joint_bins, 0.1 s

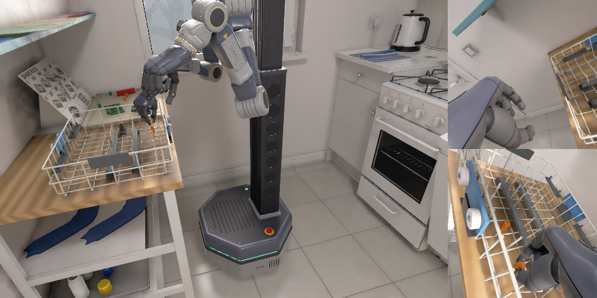R joints -16 4 -15 101 9 -68 -13, 397 29 882, 0 0 -100, 71 70 0, 1, tips 15 35 124, 17 56 125, 7 45 63, -10 43 56, -22 42 51. L joints 91 28 -36 128 45 -102 -7, 343 421 1098, 17 0 -98, -95 -26 -17, 17, tips 15 -24 124, 15 -69 125, 6 -43 75, -10 -41 66, -21 -40 59. Torso joints 673. Base. Camera 339 1112 1328, -19 -85 -50, -97 25 -6

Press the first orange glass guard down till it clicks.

128 128 128 128 128 128 128 0 128 128 128 128 128 128 128 128 128 128 128 128 128 128 128 128 128 128 128 128 128 128 45 128 128 128 128 128 128 128 128 128 128 128 128 128 128 128 128 128 128 128
